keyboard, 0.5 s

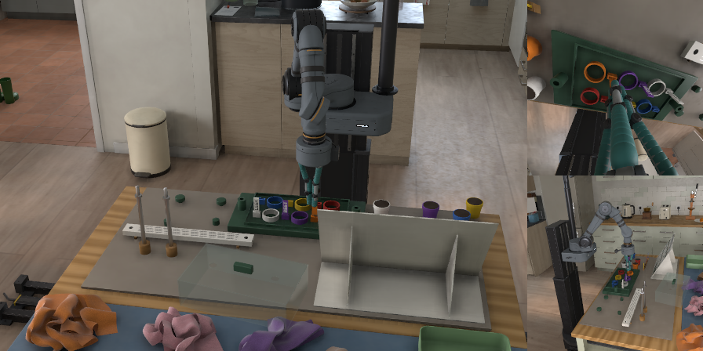R 125 1038 1726, 0 100 0, -65 0 -76, 6. Base. Camera 1141, -1 48 88, 100 2 0

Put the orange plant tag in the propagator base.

> d1 f5
